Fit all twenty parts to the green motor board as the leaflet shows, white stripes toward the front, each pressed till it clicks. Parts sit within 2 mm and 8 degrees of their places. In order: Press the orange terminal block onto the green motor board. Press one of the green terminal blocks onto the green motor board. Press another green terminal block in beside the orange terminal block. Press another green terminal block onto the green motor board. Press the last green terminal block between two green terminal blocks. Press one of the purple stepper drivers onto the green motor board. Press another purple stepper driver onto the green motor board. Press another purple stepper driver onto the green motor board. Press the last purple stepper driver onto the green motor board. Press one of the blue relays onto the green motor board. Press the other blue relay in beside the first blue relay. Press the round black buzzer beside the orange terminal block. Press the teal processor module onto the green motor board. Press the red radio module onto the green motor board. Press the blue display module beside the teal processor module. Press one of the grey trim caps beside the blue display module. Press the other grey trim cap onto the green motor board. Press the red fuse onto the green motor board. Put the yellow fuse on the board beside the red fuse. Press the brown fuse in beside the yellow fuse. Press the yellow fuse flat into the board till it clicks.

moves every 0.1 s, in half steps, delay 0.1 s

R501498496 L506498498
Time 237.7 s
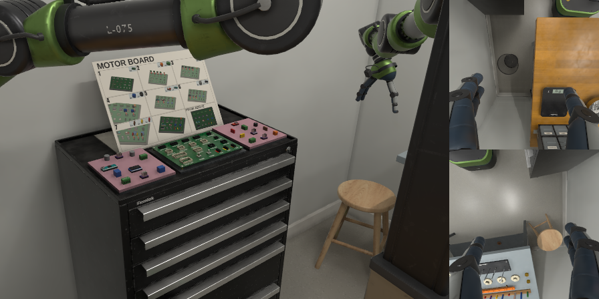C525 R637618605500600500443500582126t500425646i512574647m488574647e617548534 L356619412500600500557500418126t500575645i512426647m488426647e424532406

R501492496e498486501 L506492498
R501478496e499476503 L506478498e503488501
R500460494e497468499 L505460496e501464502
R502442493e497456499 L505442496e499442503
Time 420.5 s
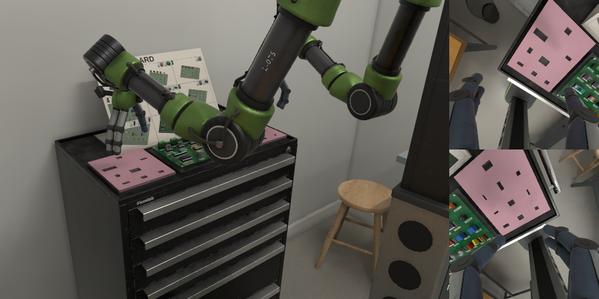C525 R539616582502600494597500525059t500462646i512537647m488539647e602590523 L441613501500600500535500594126t500575646i512426647m488426647e506585444

R460514471489486498500t500512500i500488500m500488500
R458516470489484498500t500513500i500488500m500487500
R457516468489482498500t500513500i500487500m500487500
R457518468488482496500t500506500i500494500m500488500
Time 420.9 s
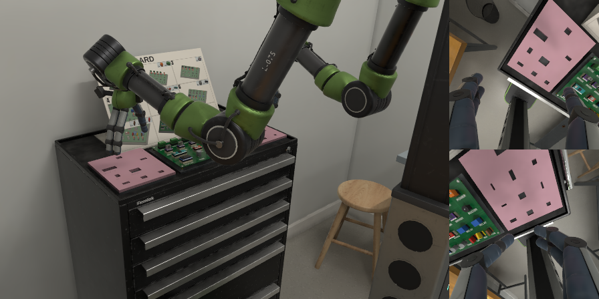C525 R532618578504599488594500533030t500477646i512523647m488525647e598589525 L441613501500600500535500594126t500575646i512426647m488426647e506585444

R457516466488482496500t500505500i500494500m500494500
R455516467488482496500t500503499i500498499m500498499
R455516467488482496500t500507498i500495498m500497498
R455516469488482496500t500501500i500499500m500498500
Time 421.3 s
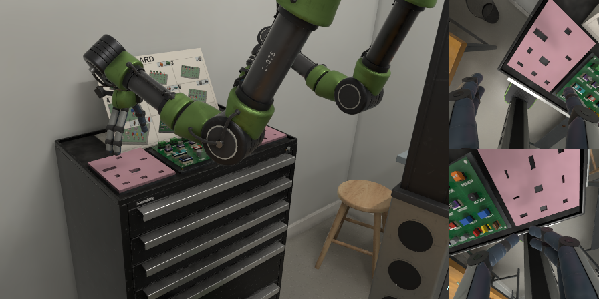C525 R524621572509598481590500543014t500485645i512515646m488516646e593587529 L441613501500600500535500594126t500575646i512426647m488426647e506585444

R455518467487482494500
R455516467487482494500
R455518467489484493500
R457516468490484495500
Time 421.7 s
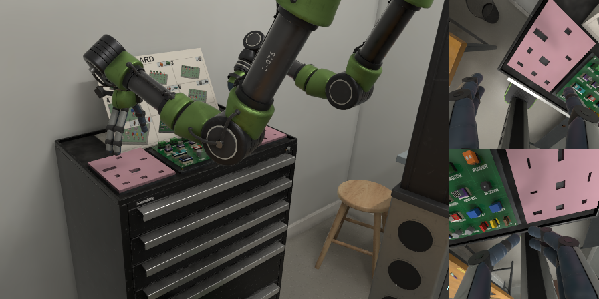C525 R517624568514596477586500551014t500485646i512515647m488515647e588585531 L441613501500600500535500594126t500575646i512426647m488426647e506585444

R458516470490484495500
R462514471490484495500
R464512475492486494500
R468512475492488494500
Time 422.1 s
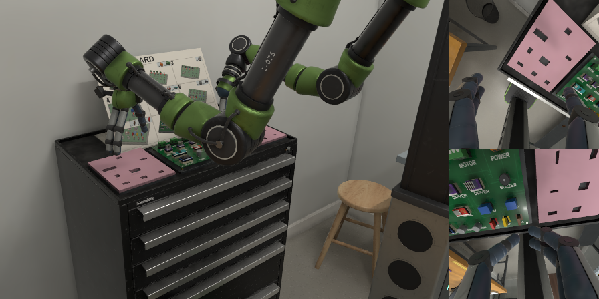C525 R511627563519594473581500558014t500484646i512515647m488515647e582582533 L441613501500600500535500594126t500575646i512426647m488426647e506585444

R471510478494488496500
R476510481494490496500
R479508482495490498500
R482508485495492498500
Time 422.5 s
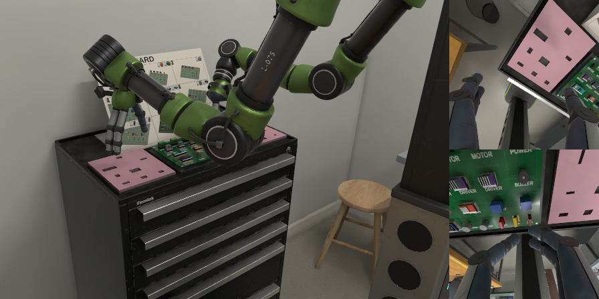C525 R506629560524593471577500563014t500484646i512515647m488515647e576579535 L441613501500600500535500594126t500575646i512426647m488426647e506585444

R485506488
R489506491497496499500
R494506494
R497508497
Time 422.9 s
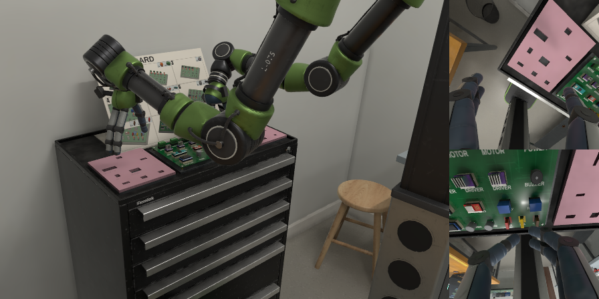C525 R503630558526592470575501566014t500484646i512515647m488515647e573578536 L441613501500600500535500594126t500575646i512426647m488426647e506585444

R501510497
R502510499
R504508499
R504508499
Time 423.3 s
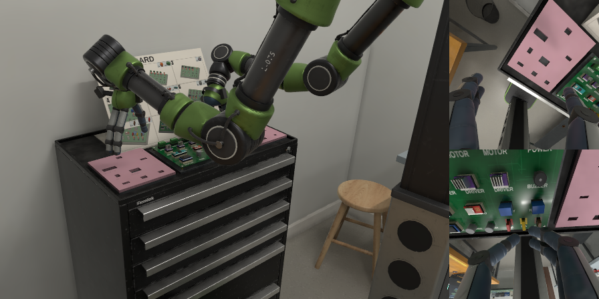C525 R503632558526592469575501566014t500484646i512515647m488515647e572577536 L441613501500600500535500594126t500575646i512426647m488426647e506585444

hold
hold
hold
hold
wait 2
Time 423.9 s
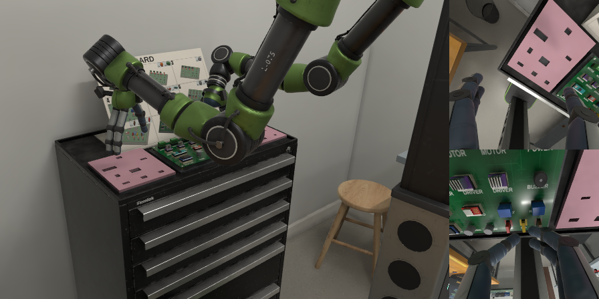C525 R503632558526592469575501566014t500484646i512515647m488515647e572577536 L441613501500600500535500594126t500575646i512426647m488426647e506585444

hold
R502506499
R502514499
R502520499
R502522499
R502522499
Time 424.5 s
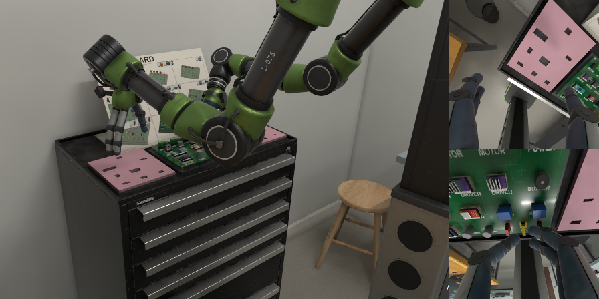C525 R503635558526592469575501566014t500484646i512515647m488515647e572577536 L441613501500600500535500594126t500575646i512426647m488426647e506585444

R502518499t500504500i500496500m500495500
R502514499t500505500i500495500m500494500
R502510499t500505500i500495500m500494500
Rt500505500i500494500m500494500
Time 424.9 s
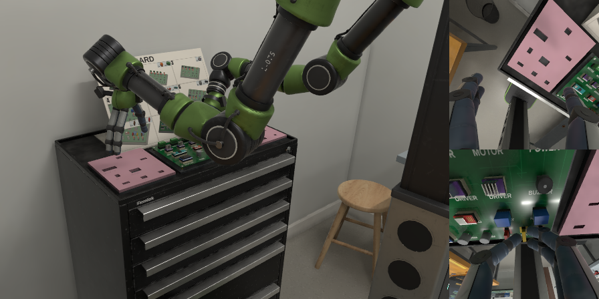C525 R503638558526592469575501566006t500488646i512512647m488511647e572577536 L441613501500600500535500594126t500575646i512426647m488426647e506585444

Rt500503500i500494500m500497500
Rt500500499i500497500m500499499
Rt500505498i500497498m500495498
Rt500509496i500494497m500492497
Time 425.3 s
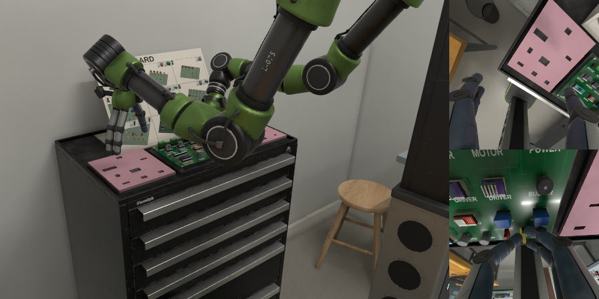C525 R503638558526592470575501566003t500489646i512509647m488509647e572577537 L441613501500600500535500594126t500575646i512426647m488426647e506585444

Rt500513495i500492496m500490496
Rt500512495
Rt500511495
hold
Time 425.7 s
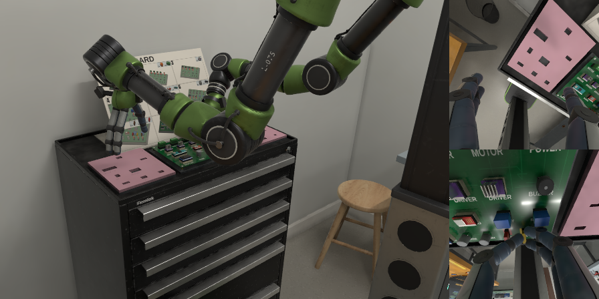C525 R503638558526592470575501566001t500491645i512509647m488508647e572577537 L441613501500600500535500594126t500575646i512426647m488426647e506585444

R504496499
R503494497505500502500
R505492496511502507500
R506490494519502512500
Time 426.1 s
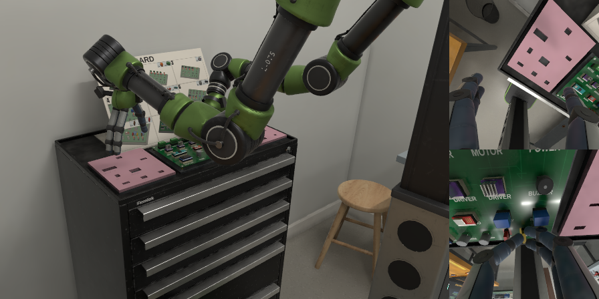C525 R503638558525592471575500566001t500491645i512509647m488509647e573578535 L441613501500600500535500594126t500575646i512426647m488426647e506585444

R508488493526502519500
R509490490531502523500
R509492490534502526500
R509496490534502526500
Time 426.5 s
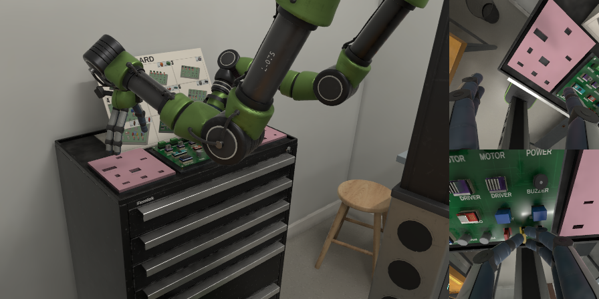C525 R504637557514598486576498565001t500491645i512509647m488508647e581584528 L441613501500600500535500594126t500575646i512426647m488426647e506585444

R507496491531502523500
R508498493525502517500
R507498495517502511500
hold
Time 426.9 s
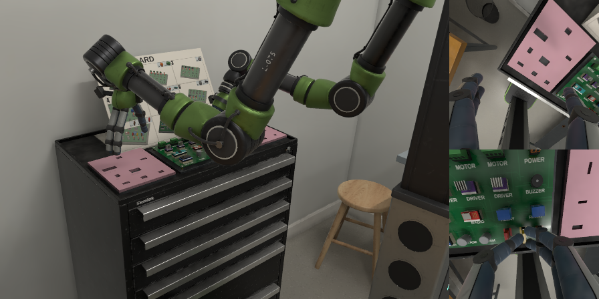C525 R504637556504600501577497564001t500491645i512509647m488508647e589587522 L441613501500600500535500594126t500575646i512426647m488426647e506585444

R502498499503500503500
hold
R502498499
hold
hold
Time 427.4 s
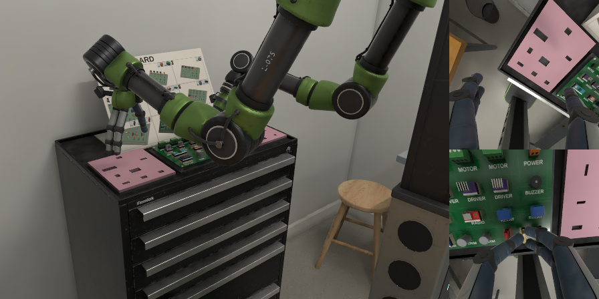C525 R504637556503600502577497564001t500491645i512509647m488508647e590588521 L441613501500600500535500594126t500575646i512426647m488426647e506585444

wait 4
R502500499499500503500
Rt500510496i500491496
R504502499
R504504499
R504506499
